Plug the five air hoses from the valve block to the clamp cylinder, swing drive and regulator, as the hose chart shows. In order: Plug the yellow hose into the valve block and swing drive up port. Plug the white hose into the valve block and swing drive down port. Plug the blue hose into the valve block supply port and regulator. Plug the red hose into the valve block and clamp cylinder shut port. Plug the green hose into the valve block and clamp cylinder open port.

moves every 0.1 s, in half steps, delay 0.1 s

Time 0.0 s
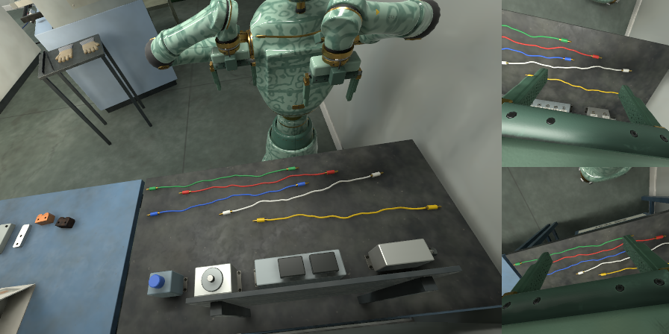C555 R473619415500600501600500504110e411594435 L540613380499600499600501504110e601582414

hold
L501500502 B501499500
R501498502 B503496501
B507493501
R497500499 B511489501
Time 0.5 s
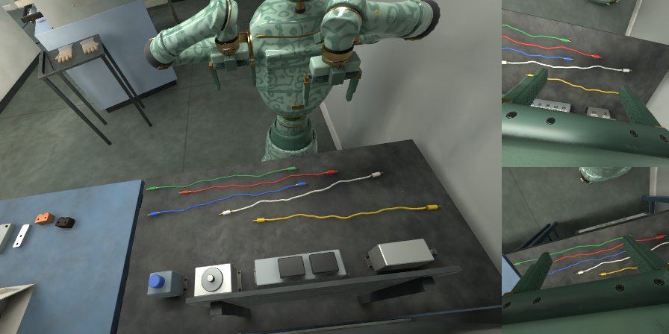C555 R472619414500600501600500505110e411594435 L540613380499600499600501504110e600582413

B514485502
B516482503
L498498501 B519480503
B521478503
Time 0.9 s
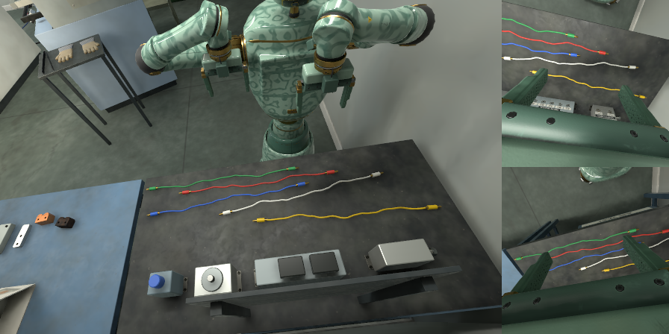C555 R466619407500600501600500505110e405594428 L534613373499600499600501505110e595582408

B523475503
B524474503
B525473504
B526473504
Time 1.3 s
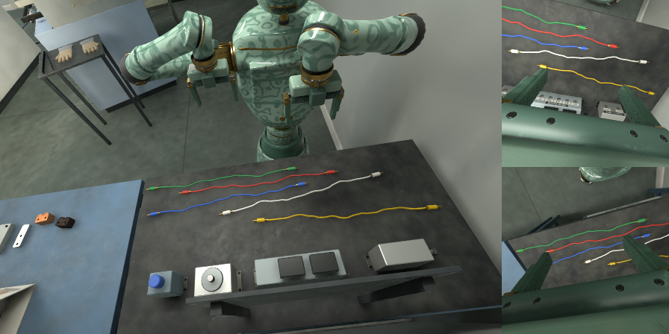C555 R455619394500600501600500506110e393594413 L523613361499600499600501506110e583582395

B526473504
B525474504
B523475503
B522477503
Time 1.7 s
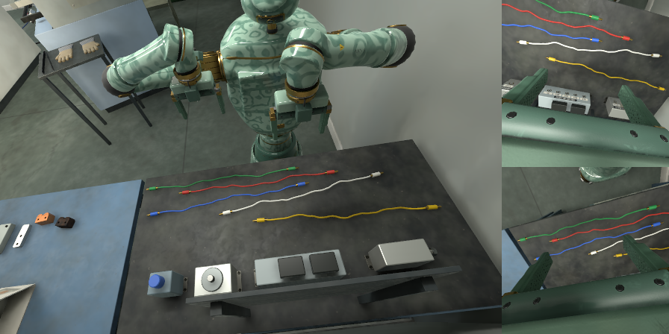C555 R446619381500600501600500507110e383594401 L514613349499600499600501507110e573582385

B520479503
B517481502
B514484502
B511488502
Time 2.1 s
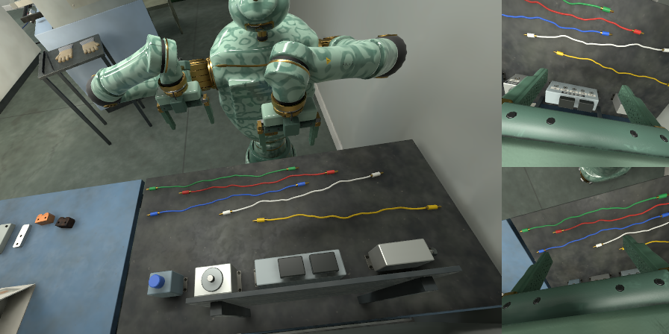C555 R438619373500600501600500508110e376594391 L507613341499600499600501508110e566582377

B508492501
B505496501
hold
hold
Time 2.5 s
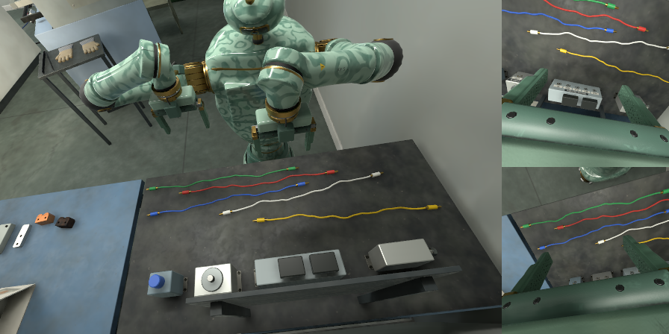C555 R437619370500600501600500508110e374594388 L506613339499600499600501508110e565582375

hold
hold
hold
hold
